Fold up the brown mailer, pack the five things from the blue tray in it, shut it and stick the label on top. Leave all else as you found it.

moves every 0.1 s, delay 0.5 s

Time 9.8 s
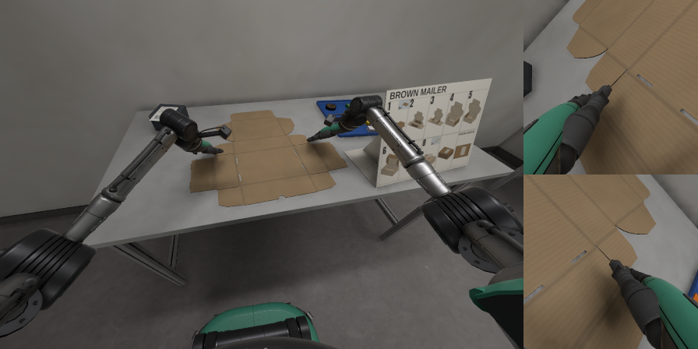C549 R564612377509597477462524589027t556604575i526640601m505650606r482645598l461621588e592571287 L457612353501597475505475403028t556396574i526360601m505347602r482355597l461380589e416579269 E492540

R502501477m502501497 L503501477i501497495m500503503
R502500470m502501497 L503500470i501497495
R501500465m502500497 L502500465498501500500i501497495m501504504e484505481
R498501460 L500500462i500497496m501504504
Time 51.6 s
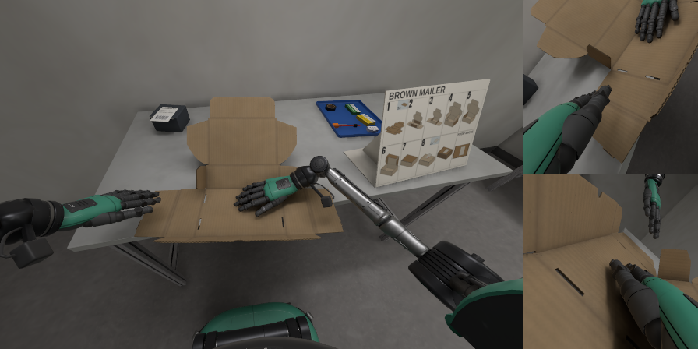C548 R507629326470595495408469476030t556604574i526643597m505654602r482645598l460623585e589590270 L422604297501600491457492410029t555396574i527359600m504346602r483355598l460378585e377549203 E492540

R505502499 L509518516495492501500
R504502499m498472521r500499501 L503522507498496500500
Rr499500499 L501521501
Ri500496504m498477517r499501498 L500513499
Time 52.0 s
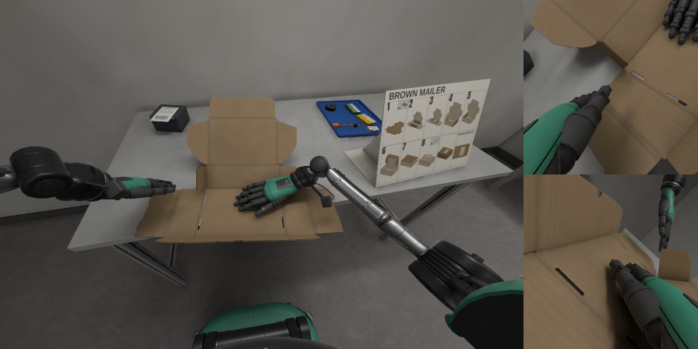C548 R507630326470595495408469476030t556604574i526643597m505654602r483644598l460623585e589590270 L429605307499597476475476406029t555396574i527359600m504346602r483355598l460378585e376521236 E492540

Ri500497503m499478516r499502498 L500506498m500499499
Ri501498502m500480516 L500505495
Ri502499502m500480515 L500504490
Ri502499501 L500503490i500498497m501502502
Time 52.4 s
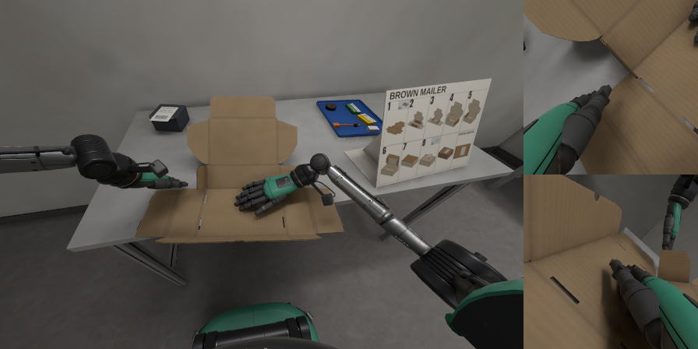C549 R507627325473596495407472476025t556604574i525639602m504649606r484643600l460623585e590589270 L434611315500594465490465407029t555396574i527359600m504346602r483355598l460378585e383515252 E492540

Ri502500500m499480516 L500502492497498500500
Ri501499501m499482515 L501502492497496500500i500498497m501504504
Ri502501499 L501502490498495500500i500498496m501505506
Ri501501499m500482515 L501502488498494501500m500505506
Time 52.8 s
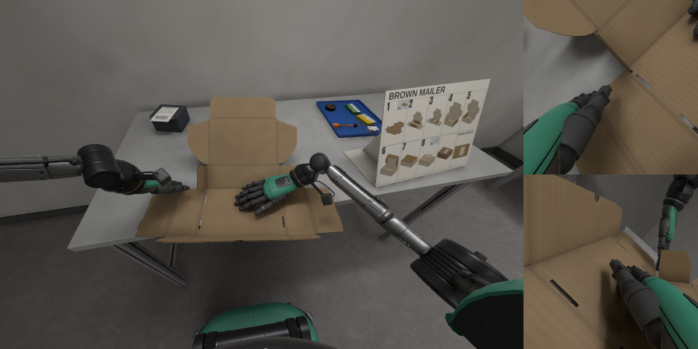C548 R507627326473596495407473476025t556604574i525639602m503649606r482645597l460623585e590589270 L434614314500595467491467406030t555396574i527359600m504343598r483355598l460378585e383517253 E492540

L502502486498493501500i500497496m500507508r500501501
Ri501501499m499482515 L503503485498493500500i499500499m499508509
Ri500501499 L503503485498493500500i500497496m499509510
Ri500501498 L503503486497493500500m499510511
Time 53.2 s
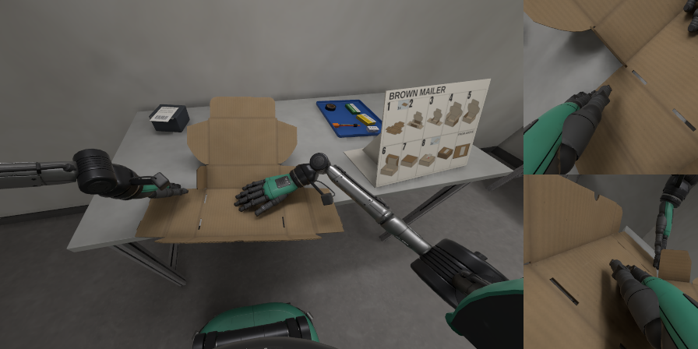C549 R508627326474596495407473476027t556604574i526640600m504651605r482645597l460623585e590589270 L435614311501594467493467406031t555396574i527358599m505343597r482354597l460378585e382517250 E492540

Rm498483514 L502503489497494500500i501497496m498510511
Ri499501499 L502504492497496500500i501497497m498510511
Rm498484513 L501504493m498511512
R502507500 L500504495496498499500m498511512
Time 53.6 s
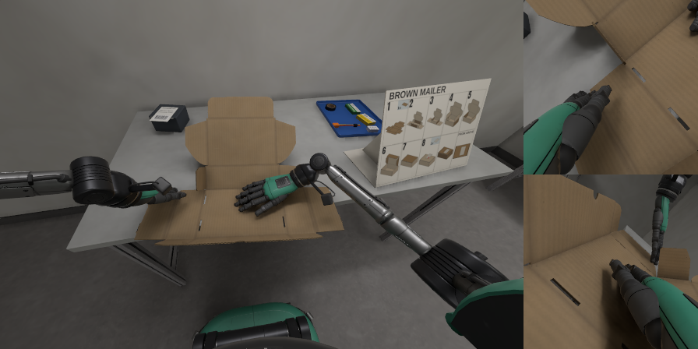C549 R508628326474596495407473476028t556604574i527642599m505651604r482645597l460623585e590589270 L436614306504595468502468405031t555396574i526358599m506342596r483355598l460378585e380517247 E492540

R502508500m498485513 L499502497i500499498
R502511500 L498491500i500500499m498509510
R501515501 L498478503497500500500i500501501m498510510
R501518500i500500499 L498471506m498508507
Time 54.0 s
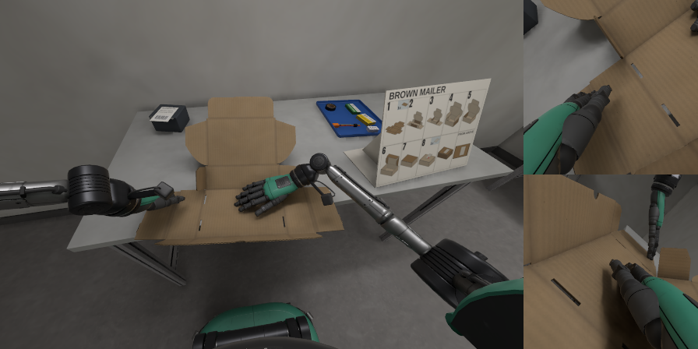C549 R508628326474596495407474476029t556604574i527643597m505652604r482645597l460623585e590589270 L437613303506595469509469406030t555396574i527358599m505344598r483355598l460378585e379518246 E492540

R501520500 L499472507498500500500m500496497
R501518499i500498502r500499501 L499483506m501494495
Ri500499502m498482518 Lm501493493
hold
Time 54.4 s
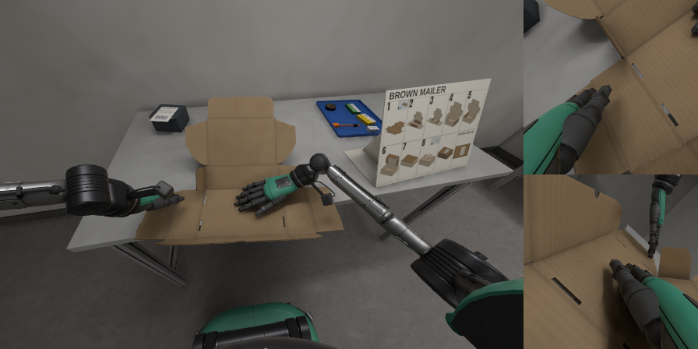C549 R508628326474596495407474476030t556604574i527644597m504653602r482645597l460623585e590589270 L437612302507595468511468406029t555396574i527356596m504349604r483355598l460378585e379518245 E492540

R500514499i500497504m497480519r500496504
Ri500494507m497479520r500495505
Ri499494508m497478521r499495506
Ri499494507m497478521r499496504 L498501501
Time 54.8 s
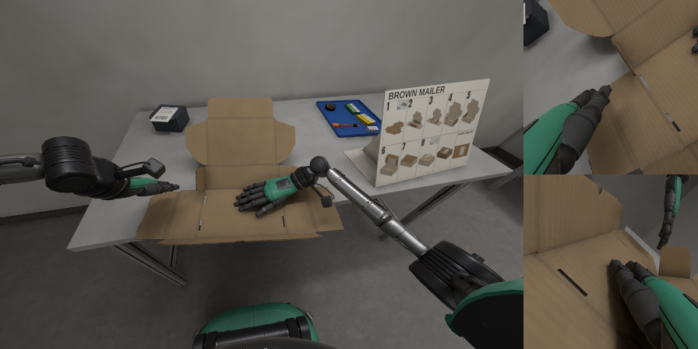C548 R508630326471596495407471476032t556604574i527646593m505656598r482647594l460623585e589590270 L437601304507594467511466407028t555396574i527357597m503350606r483355598l460378585e379514242 E492540

Rm497478521r499496505 L493499502500499501500
Rm497477521r499496505 L485497504501498502500
Ri499494507m497476522r499496505 L475495505502496503500
Ri499493508m497475522r500495506 L466493505502495504500e492507477
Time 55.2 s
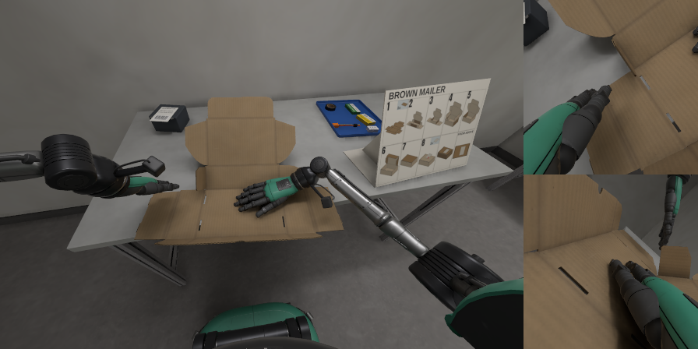C549 R507630326470595495408470476033t556604574i527647593m505657598r483647594l460623585e589590270 L437601304507594466511466407029t555396574i527357597m504347602r483355598l460378585e379514243 E492540

Ri499492508 L460492503502494505500e492511474
Ri499492508m496475522r500495506 L456493501502493505500e491517469
Ri499492508m496474522 L456495498501493504500e492523468
L459498496500493503500e494531470
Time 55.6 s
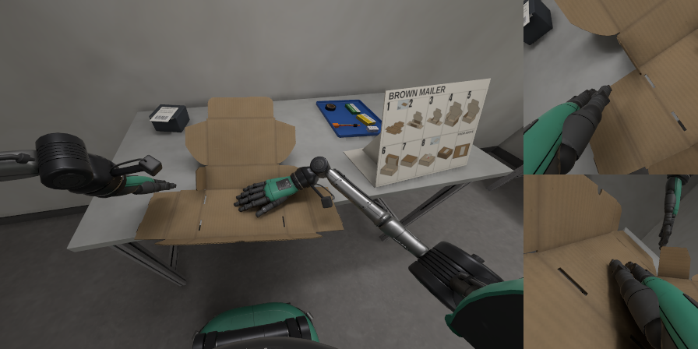C549 R507630326470595495408470476032t556604574i527646594m505656599r482646595l460623585e589590270 L434600305506594467513467407029t555396574i527357597m504347602r483355598l460378585e378515241 E492540

Ri499492508 L465502495499494501500e496538473
Ri499492509m496474521 L475506495499496500500e500543477
L486509496498499498500e503549485
L498511500497502497500e506551495
